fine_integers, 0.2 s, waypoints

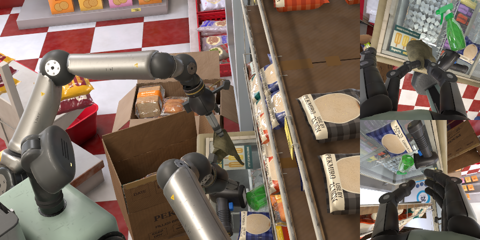R 416 -221 1007, 57 23 -79, -38 93 0, 19, tips 0 -19 145, 23 17 147, 0 18 147, -23 17 147. L 596 -51 993, 21 -27 -94, -55 -83 11, 3, tips 0 15 147, 23 -90 139, 0 -5 143, -23 -104 128. Camera -379 -1018 2109, 52 60 -61, 69 -71 -11
41645,-22140,100729,-4815,24350,1632,1867,0,-1882,14473,2303,1668,14699,0,1755,14665,-2303,1696,14699,59596,-5132,99265,27908,-8203,4216,279,0,1529,14694,2303,-8992,13872,0,-520,14309,-2303,-10381,12773

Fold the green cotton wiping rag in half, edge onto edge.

41661,-22082,100734,-4832,24327,1619,1902,0,-1982,14494,2303,1679,14695,0,1754,14672,-2303,1702,14704,59513,-4962,99473,28476,-6010,3894,0,0,1065,14544,2303,-8900,13939,0,51,13981,-2303,-10360,12755
